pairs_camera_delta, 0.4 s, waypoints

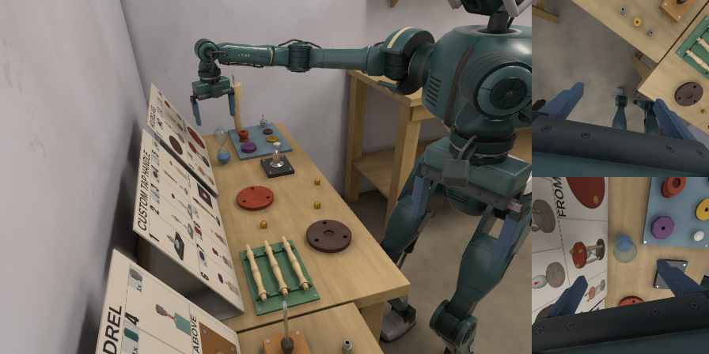R -163 -197 1150, 6 85 53, 86 -32 41, 110. L 272 74 503, 7 86 51, -57 -39 72, 110. Base. Camera 1423, -7 -85 -52

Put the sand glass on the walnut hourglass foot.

R: position x=+1 y=+10 z=+6 rotation rx=-0.3 ry=+0.0 rz=-0.1 grip=-38 | L: position x=+0 y=+0 z=+0 rotation rx=+0.3 ry=+0.1 rz=-0.3 | base forward=-1 left=+0 turn_left=+0.0
